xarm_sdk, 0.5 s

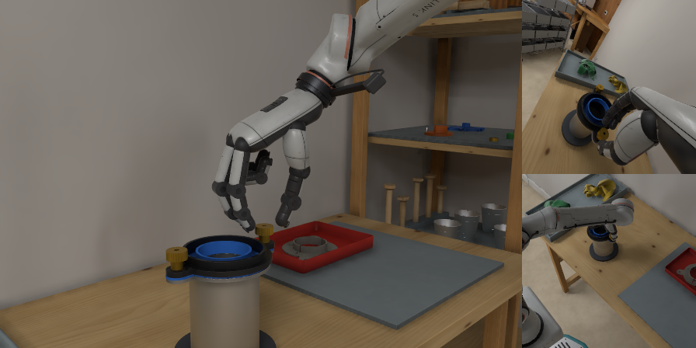R 602 71 198, 3 2 -100, 40 92 3, 35, tips 21 38 177, 33 94 178, 9 94 178, -14 57 94, -31 55 85. Base. Camera 27 574 404, 74 -64 -18, -65 -76 0
arm.set_servo_cartesian([602.1, 70.6, 198.2, 178.2, 1.0, 156.3])
arm.set_gripper_position(216)
arm.move_thumb(21.1, 38.3, 176.6)
arm.move_index(33.2, 94.3, 178.4)
arm.move_middle(9.0, 94.0, 177.9)
arm.move_ring(-13.9, 57.3, 93.9)
arm.move_little(-30.6, 55.2, 84.7)
base.move(0.0, 0.0, 0.0)

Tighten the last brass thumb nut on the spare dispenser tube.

arm.set_servo_cartesian([602.8, 70.5, 188.2, 177.4, 0.0, 206.0])
arm.set_gripper_position(151)
arm.move_thumb(21.1, 43.3, 176.6)
arm.move_index(33.2, 88.3, 178.4)
arm.move_middle(9.0, 89.0, 177.9)
arm.move_ring(-13.9, 57.5, 93.4)
arm.move_little(-30.3, 55.2, 84.8)
base.move(0.1, -0.1, 0.0)
